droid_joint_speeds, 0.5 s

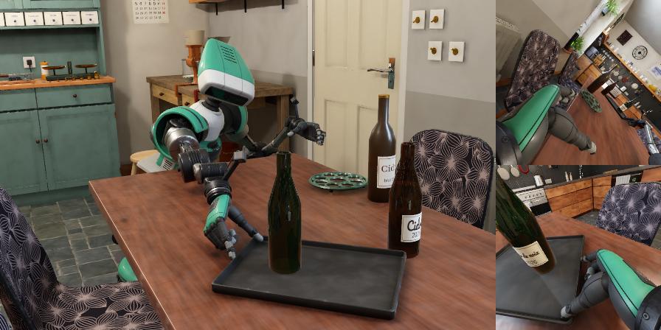R joints 98 49 25 30 -9 -50 60, 645 -842 770, 70 -12 -70, -16 -99 1, 72, tips 15 -11 123, 16 108 123, 6 43 74, -10 40 66, -21 39 59. L joints 42 40 -7 135 75 -45 69, 540 50 842, -3 -99 -13, -100 3 -3, 96, tips 15 12 123, 21 -106 124, 4 -106 125, -13 -107 122, -28 -104 102. Torso joints 10. Camera 1050 -1851 1238, -35 90 -25, 93 36 -3

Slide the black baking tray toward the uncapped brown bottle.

[0.16, 0.01, -0.03, -0.17, 0.08, 0.00, -0.20, 0.41, 0.003, -0.001, 0.001, 0.000, 0.000, 0.000, 0.000, 0.000, 0.000, 0.000, 0.000, 0.000, 0.000, 0.000, 0.000, 0.00, 0.00, 0.00, 0.00, 0.00, 0.00, 0.00, 0.00, 0.000, 0.000, 0.000, 0.000, 0.000, 0.000, 0.000, 0.000, 0.000, 0.000, 0.000, 0.000, 0.000, 0.000, 0.000, 0.000]
